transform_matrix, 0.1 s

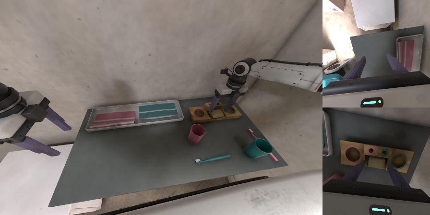R 484 -419 69, 0 0 -100, -4 -100 0, 89. L 370 299 193, 0 0 -100, 100 -4 0, 81. Base. Head -11 49. Camera 147 -14 545, 65 -12 -75, -18 -98 0
right matrix: 0.999 -0.040 -0.004 0.484 -0.040 -0.999 -0.002 -0.419 -0.004 0.002 -1.000 0.069; gripper: 0.089
left matrix: 0.041 0.999 0.003 0.370 0.999 -0.041 -0.001 0.299 -0.001 0.003 -1.000 0.193; gripper: 0.081
base: 0.000 0.000 0.000
head: -0.184 0.850

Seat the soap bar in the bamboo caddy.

right matrix: 0.999 -0.033 -0.002 0.484 -0.033 -0.999 -0.002 -0.420 -0.002 0.002 -1.000 0.051; gripper: 0.084
left matrix: 0.041 0.999 0.003 0.371 0.999 -0.041 -0.001 0.299 -0.001 0.003 -1.000 0.193
